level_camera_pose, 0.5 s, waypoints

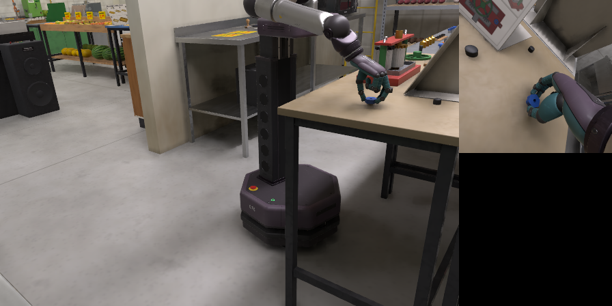R 417 329 1132, 0 100 0, 87 0 -50, 26, tips 15 26 124, 23 67 125, 6 68 125, -10 40 61, -21 40 55. Base. Camera 1213, -2 40 92, 100 6 0
R604582533500600500587500450026t500500500i500500500m500500500r500500500l500500500 B500500500

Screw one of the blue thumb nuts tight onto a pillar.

R607561539500600500587500450012t501515496i499493498m500492497r500501496l500501497 B500501501
